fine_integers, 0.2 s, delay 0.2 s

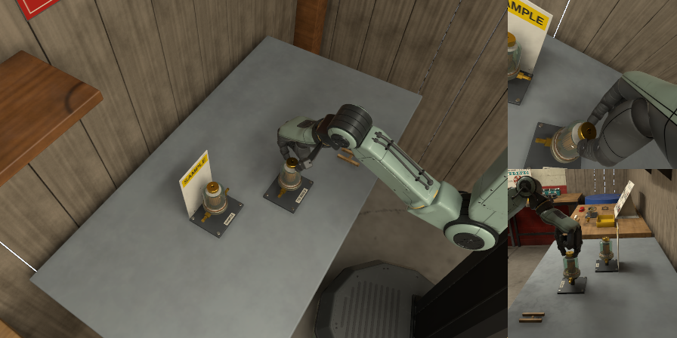R 482 -108 143, 0 0 -100, 80 -60 0, 15, tips 20 32 149, 21 78 151, 8 54 83, -13 50 75. Camera 414 504 974, 16 -55 -82, -96 -27 0
48249,-10811,14295,-28102,-14008,16,1513,1987,3168,14916,2055,7760,15071,821,5421,8321,-1345,5023,7453

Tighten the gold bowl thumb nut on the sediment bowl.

48326,-10744,14342,-28095,-13999,19,1158,261,3576,14918,3738,7417,15072,819,5414,8280,-1342,5023,7389
